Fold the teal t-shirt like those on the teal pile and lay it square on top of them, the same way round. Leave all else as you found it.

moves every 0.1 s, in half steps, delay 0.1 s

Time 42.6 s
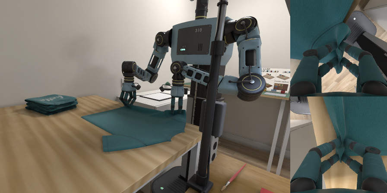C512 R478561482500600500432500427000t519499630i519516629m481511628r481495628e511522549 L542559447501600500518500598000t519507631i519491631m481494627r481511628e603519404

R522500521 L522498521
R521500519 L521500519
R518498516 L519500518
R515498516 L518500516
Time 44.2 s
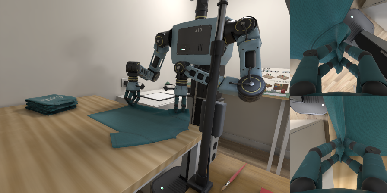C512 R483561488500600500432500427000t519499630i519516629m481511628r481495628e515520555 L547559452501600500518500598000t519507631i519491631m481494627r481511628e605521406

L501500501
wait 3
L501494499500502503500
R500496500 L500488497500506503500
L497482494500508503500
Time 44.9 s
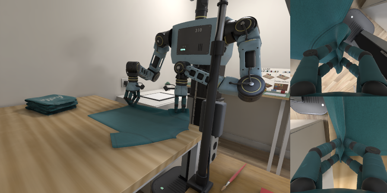C512 R483561488500600500432500427000t519499630i519516629m481511628r481495628e515520555 L547558452500600500519500598000t519507631i519491631m481494627r481511628e605520406

R501494499 L496480493499510501500
R501494499 L495478491500512500500e482490484
R501494499 L493476490500514500500e477484478
R500494497 L492474488500516500500e474480472
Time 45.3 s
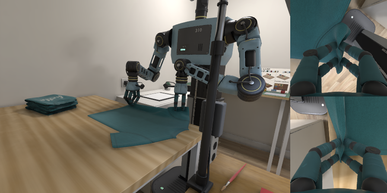C512 R482560487500600500432500427000t519499630i519516629m481511628r481495628e514520555 L546555451500600500525500597000t519507631i519491631m481494627r481511628e603519404

R500494497 L491472487500516500500e473478471
R500494497 L489472485500516500500e473476471
R497494497 L488472484500518500500e473472471
R497492497 L485472481500520500500e471466466
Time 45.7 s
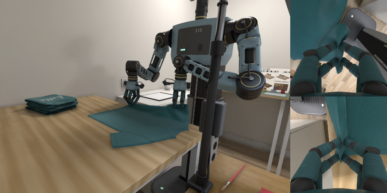C512 R482559487500600500432500427000t519499630i519516629m481511628r481495628e514520554 L544551449500600500533500594000t519507631i519491631m481494627r481511628e599515399

R497492497 L484472480500520500500e469460461
R499494496 L481474477500520500500e468454456
R497494494 L480474475500520500500e468450456
R497494494 L478476474500522500500e470446457
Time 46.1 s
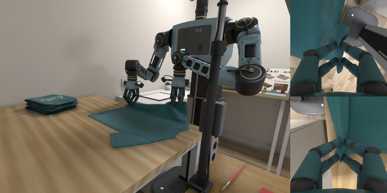C512 R481558486500600500432500427000t519499630i519516629m481511628r481495628e513521554 L541547446500600500542500591000t519507631i519491631m481494627r481510628e595511395

R496494496 L478478471500522500500e473444459
R495494494501500499500 L476480471501524499500e473444462
R496494493503500497500e478498488 L474482469502524496500e478452471
R495494491506500495500e467496485 L471484466503524492500
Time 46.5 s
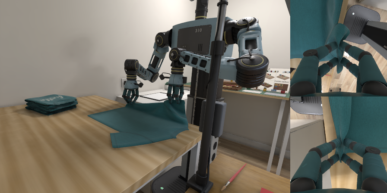C512 R480558485501600500432501427000t519499630i519516629m481511628r481495628e512521552 L538544441500600500553500585000t519507631i519491631m481494627r481510628e591502388

R495494491509500492500e461492482 L471486466505524490500
R493496493512502489500e458494476 L470490465505524487500
R495496491513500488500e456492473 L470492465506524486500
R493496490515500486500e444486473 L470496465506524483500e470472495
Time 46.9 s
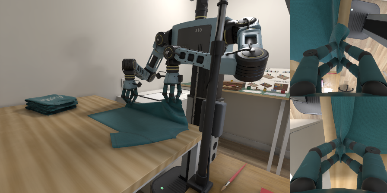C512 R479557484506600506432509427000t519499630i519516629m481511628r481495628e505520549 L532542435507600502565494576000t519507631i519491631m481494627r481510628e586497386

R492496491516500485500e433476475 L469500464508524482500e466464493
R490498490518500484500e426468476 L467504465508524482500e465466497
R490498493519500482500e424464475 L467506465509524481500e465474503
R492498491519500482500t500525482e429462471 L469508466511524482500
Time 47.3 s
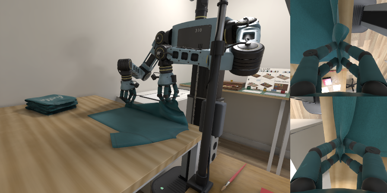C512 R478557482514598516434521428000t519499630i519516629m481511628r481495628e494516545 L527542430518598505573484567000t519507631i519491631m481494627r481510628e581492385

R492498491520502481500e435462468 L471512466512524481500
R492500491519502482500e440462465 L471516466512524481500
R492500491519500482500e447464464 L473518468512522481500e460484518
R492502491518500484500e455468463 L474520469512522483500e458478517
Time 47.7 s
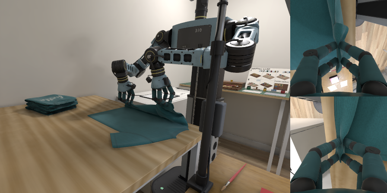C512 R477557481524593526436535432000t518499630i519516629m481511628r481495628e485510540 L522544425530595508578471555000t519507631i519491631m481494627r481510628e575490388

R493502493518500484500e460472463 L476522471512520483500e458480520
R493502493516500485500e466474463 L477524472512520486500
R495502494515500486500e473478465 L480524475512520486500
R495502494512500489500e478480468 L481526477512518489500
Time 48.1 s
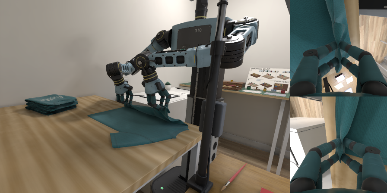C512 R475558480532588535440547435000t518499630i519515629m481510628r481495628e479506534 L518548420539591511580460544000t519507631i519491631m481494627r481511628e569487391

R496502493510502490500e483484470 L482526478510518490500
R496504493509502492500e485486473 L485528481510516493500
R497504494509500492500e488490473 L486528483509516495500
R499504496r500531476 L489526485509514497500
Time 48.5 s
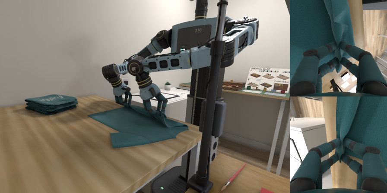C512 R475558479536585539442553438000t518499630i519515629m481510628r481495628e477504531 L516552417545589512581454535000t520507631i519491631m481495627r481511628e565488395

R499502496506500495500e491490481 L491526487509514497500
R499502496e491488484 L495524488507514499500
R500502497503500497500e489488485 L496522490507512499500
R500502497e490488490 L497520491506510500500
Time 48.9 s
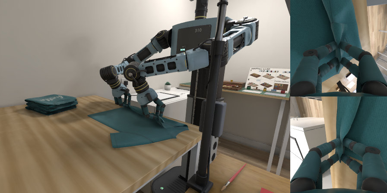C512 R474559478538582542444557440000t518499630i519515629m481510628r481495628e475502528 L514557415548587513583451526000t520507631i519491631m481495627r481510628e562488400

Re492490491 L497518494504508502500
L499512496
R501500499 L501506499501504501500
hold
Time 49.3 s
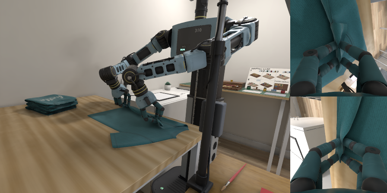C512 R474559478539582542444557440000t518499630i519515629m481510628r481495628e474501527 L513559414548587513584450522000t520507631i519491631m481495627r481510628e560489402

L503500500
hold
hold
hold
hold
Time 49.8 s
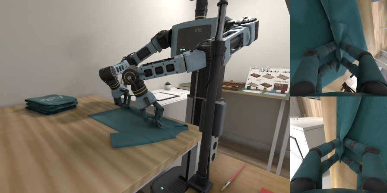C512 R474559478539582542444557440000t518499630i519515629m481510628r481495628e474501527 L513559414548587513584451522000t520507631i519491631m481495627r481510628e560489402

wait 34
L507500502
Re493492496 L507502504
R503500500 L510502507
Re490486495 L511502509
R503500500 L512502510
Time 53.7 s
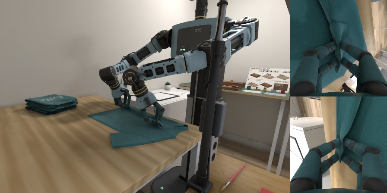C512 R474560478539582542444557440000t518499630i519515629m481510628r481495628e474500527 L514559415548587513584451522000t520507631i519491631m481495627r481510628e561489402

Re490486495 L511502509
L510502507
R501500501
hold
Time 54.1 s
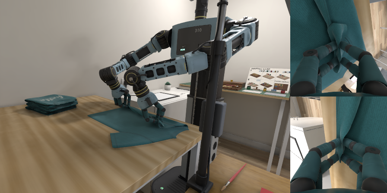C512 R474560478539582542444557440000t518499630i519515629m481510628r481495628e472498527 L515560416548587513584451522000t520507631i519491631m481495627r481510628e562490401

hold
R503498500
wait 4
Rt500525482r500531476 Lt499472482i500539469m500529479r500469479
Rt500514489i500472485m500478487r500521486 Lt499482489i500529481m500519488r500478488
R503498500t500493498i500492497m500498499r500499498e496494496 L503498500t499502497i500505495m500498499r500498498
Rt500478501i500508502m500513503r500482503e495492494 Lt499516500i500486500m500482504r500513503
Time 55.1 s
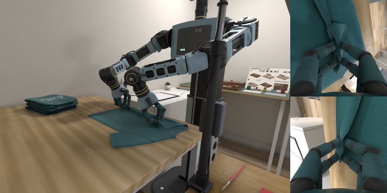C512 R474560478539582542444557440001t518498630i519515629m481510628r481494628e472498527 L515560416548587513584451522000t520508631i519491631m481494627r481511628e562490401

Rt500476502i500513503m500516504r500480503 Lt499518501i500482500m500479504r500516503
Rt500481502i500515503m500517503r500480503 Lt499517501i500480501m500481503r500516503
Rt500493500i500508501m500508501r500491501 L504498499t500507500i500490500m500491501r500508501
R503498500t500499500i500502500r500497500 Lt500501500i500497500m500498500r500502500
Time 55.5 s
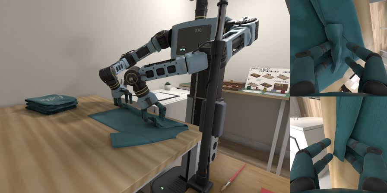C512 R474560478539582542444557440035t518474631i519525631m481525631r481475631e472497527 L515560416548587513584450522035t518526631i519475631m481475631r481525631e562490401

Rt500501500r500501500
L503498500
R503496500m500499500e496494496
Re493490496 L503496500
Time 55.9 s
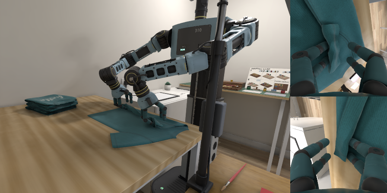C512 R474560478539582542444557440035t518474631i519526631m481526631r481474631e472497527 L515560416548587513584450522036t518526631i519474631m481474631r481526631e562490400

hold
R503496500e492486494 L503496500
R503496500e493486496 L503496500
L503496500
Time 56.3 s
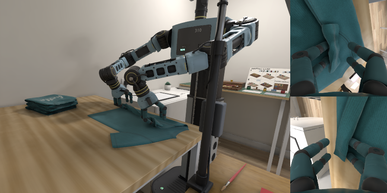C512 R474559478539582542444557440035t518474631i519526631m481525631r481475631e470495527 L515559416548587513584450522036t518526631i519474631m481474631r481526631e562490400

R503496500
R503496500 L503496500
R503496500
R503496500
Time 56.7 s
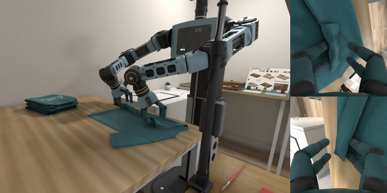C512 R474559478539582542444557440035t518474631i519526631m481525631r481475631e470494527 L515559416548587513584450522036t518526631i519474631m481474631r481526631e562490400

hold
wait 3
R503498500493500507500 L506500500495500510500
R503498500485500514500 L506502500492500521500
R504498502478500520500 L507502502490500531500
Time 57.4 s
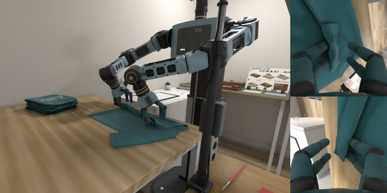C512 R474559478537583541443555439035t518474631i519526631m481525631r481475631e470493529 L515559416546588512585452522036t518526631i519474631m481474631r481526631e564490398

R506496503475500523500 L507502502492500535500
R504496502475500523500 L507500502492500535500
R504498502474500522500 L507500502493500534500
R504498502475502520500 L507500502493500531500
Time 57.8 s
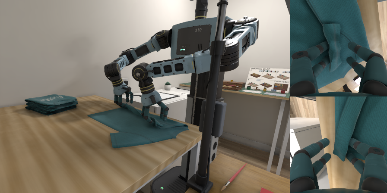C512 R474559478527592529438540433035t518474631i519526631m481525631r481475631e470491537 L515560416529595507592470524036t518526631i519474631m481474631r481526631e572490391

R504498502475500520500 L507502502493500531500
R504498502478500520500 L506502503495500530500
R504498502478500520500 L506502503493500528500
R506498503478500520500 L507500502493500528500
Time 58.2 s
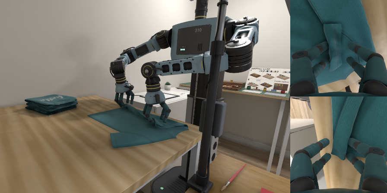C512 R474559478516597517434523429035t518474631i519526631m481525631r481475631e470489544 L515560416513599503596487525036t518526631i519474631m481474631r481526631e579491386

R504498504480500519500 L506500500492500527500
R504498504480500519500 L506500500493500525500
R506498503481500518500 L506500500495500524500
R504498502481500518500 L504498502495500524500
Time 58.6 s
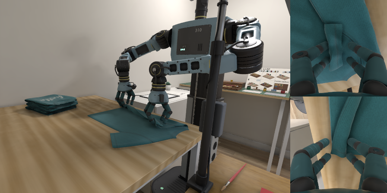C512 R474559478506600507432510427035t518474631i519526631m481525631r481475631e471487549 L515560416500600499597500525036t518526631i519474631m481474631r481526631e583491384

R503498500481500518500 L503498500495500524500e527496485
R500498497481500518500 L497498500494500522500
R497496494481500518500 L493496498495500521500
R493498493482500516500 L489498497496500520500
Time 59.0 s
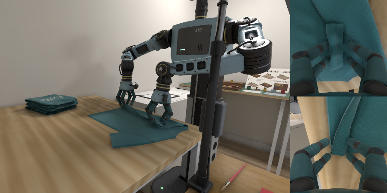C512 R474559478497600497432495427035t518474631i519526631m481525631r481475631e472484553 L515560416487599496596513525036t518526631i519474631m481474631r481526631e588491382

R490498490483500514500 L485498495496500520500
R491498487485500511500 L482498495
R491498487490500510500 L479498495497500511500
R491500487491500508500 L480498494
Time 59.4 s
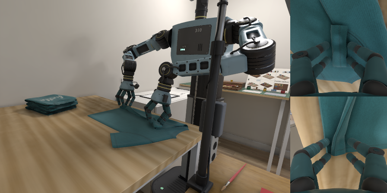C512 R472559476489599488433483428035t518474631i519526631m481525631r481475631e473483556 L512560416478597494594523525036t518526631i519474631m481474631r481526631e590491381

R491500487 L480498494
R491500487496500504500 L482498495
R491500487496500504500 L482498495
R491500487 L480498494
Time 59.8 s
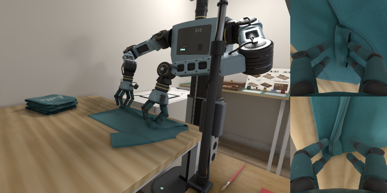C512 R470559474486598484433479429035t518474631i519526631m481525631r481475631e473483556 L509560415475597493594526524036t518526631i519474631m481474631r481526631e588491382

R491500487497500503500 L479500495
R491500487497500503500 L479500495
R491500487 L479500495
R491500487 L479498495
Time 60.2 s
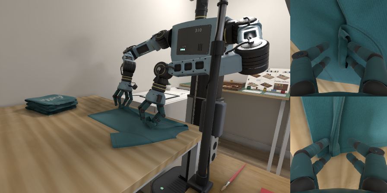C512 R468559472484597483434476429035t518474631i519526631m481525631r481475631e473484555 L505560414475597493594526524036t518526631i519474631m481474631r481526631e586491383

R491500487499500501500 L478498494
R489500488 L478498494
R489500488499500501500 L478498494
R489498485 L478498494
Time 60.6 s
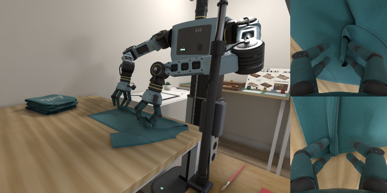C512 R466559470483597482434475429035t518474631i519526631m481525631r481475631e473485553 L502560413475597493594526524036t518526631i519474631m481474631r481526631e583491384

R491498487 L478498494
R493498490
hold
hold
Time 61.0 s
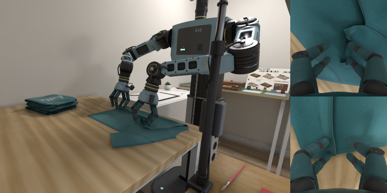C512 R464559468483597481434475429035t518474631i519526631m481525631r481475631e472486552 L498560412475597493594526524036t518526631i519474631m481474631r481526631e580491386

hold
hold
R501496499500500503500t500503499i500495499m500495499r500505499 L497500497t500497499i500505499m500505499r500495499
R500492497t500508498i500487497m500488497r500512497 L492500497t500490497i500515496m500516496r500484496
R499490496501500501500t500512497i500481494m500481494r500519494 L487500495t500483495i500524492m500525491r500475491
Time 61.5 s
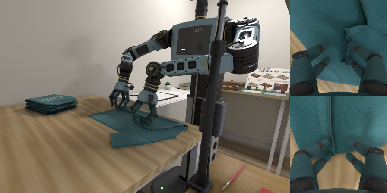C512 R464559467483597481434475429031t518476631i519524631m481523631r481477631e472486552 L497560412475597493593526524032t518524630i519476630m481476631r481524630e580491386

R499488496501500499500i500485495m500485495r500515495 L486498497t500485496i500522492m500522492r500478492
R497486494503500497500t500495502i500509502m500509502r500492502 L486498497t500507503i500490503m500489503r500511503
R496486493503500497500i500514504 L486498497t500513504
R496488493503500497500m500514504r500486504 L487498495i500482506
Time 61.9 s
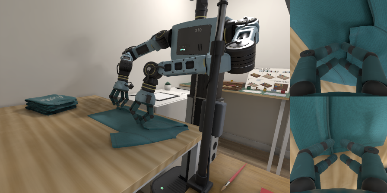C512 R463557466483597482434476429022t518479631i519518630m481518629r481483629e472486551 L494560411475597493594526524018t518519630i519485629m481484629r481516629e578491387

Lt500505501r500508502
hold
hold
hold
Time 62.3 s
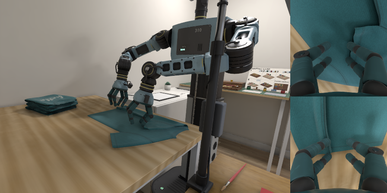C512 R462556466484597483434477429031t518477631i519524631m481524631r481476631e471486550 L493560410475597493593526524031t518524631i519476631m481477631r481524631e577491387

B504500500
B515500500
B528500500
B535500500
B534500500
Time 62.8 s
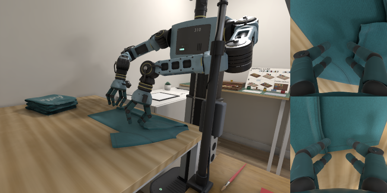C512 R459556463484597483434476429031t518477631i519524631m481524631r481476631e467487546 L490559407475596493593526524031t518524631i519476631m481476631r481524631e573491384

B526500500
B513500500
hold
R508494503 L508496503 B496500500
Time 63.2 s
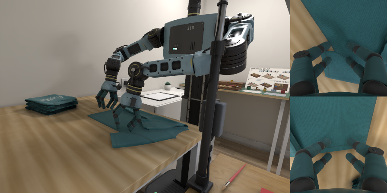C512 R451557455484597483434477429031t518477631i519524631m481524631r481476631e460486540 L481560400475597493594526524031t518524631i519476631m481476631r481524631e566491377

B491500501
B492500501
hold
R503498500
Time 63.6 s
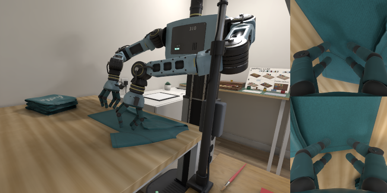C512 R453556457484597483434477429031t518477631i519524631m481524631r481476631e462486541 L484560402475597493593526525031t518524631i519476631m481476631r481524631e568491379

hold
hold
hold
hold
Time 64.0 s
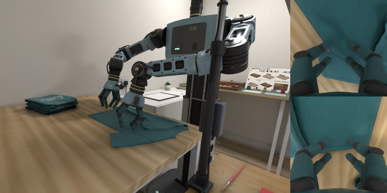C512 R453557456484597483434477429031t518477631i519524631m481524631r481476631e462487541 L483560401475597493593526525031t518524631i519476631m481476631r481524631e568491379

hold
hold
hold
hold
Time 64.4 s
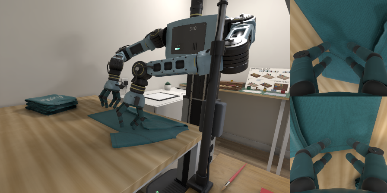C512 R453556457484597483434477429031t518477631i519524631m481524631r481476631e462487541 L484560402475597493593526525031t518524631i519476631m481476631r481524631e568491379

hold
hold
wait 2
Le503514506
Le512540519
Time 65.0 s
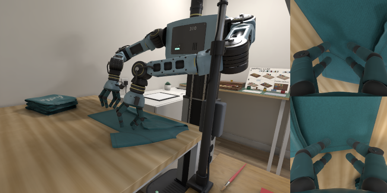C512 R453556457484597483434477429031t518477631i519524631m481524631r481476631e462487541 L484560402475597493593526525031t518524631i519476631m481476631r481524631e568491379

L501498501e520564533
Le522580547
Le522584559
Le520582569
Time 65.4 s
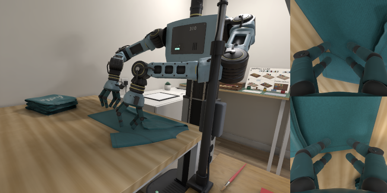C512 R453556457484597483434477429031t518477631i519524631m481524631r481476631e462487541 L483560402475597494594526524031t518524631i519476631m481476631r481524631e571502385

Le517576577
L506502497e512560568
Le507538546
hold
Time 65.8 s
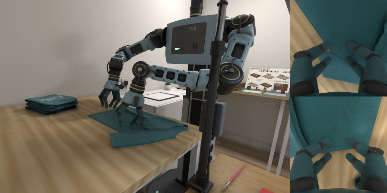C512 R453556457484597483434477429031t518477631i519524631m481524631r481476631e462487541 L484560402475597494594525525031t518524631i519476631m481476631r481524631e573512395

hold
hold
hold
R497500494501500499500 L499492493500500500500
R492500488504500496500 L499486484502500496500
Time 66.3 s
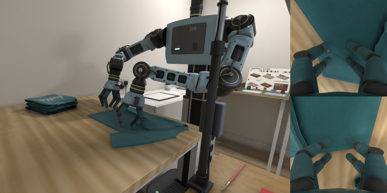C512 R453556456484597483434477429031t518477631i519524631m481524631r481476631e462487540 L484560401475597493593526525031t518524631i519476631m481476631r481524631e573513396

R486502483506500495500 L497484476503500494500
R484502480506500495500 L494484473502500493500
R484502480506500495500 L495484472502500493500
R485502478506500495500 L494486473502500493500
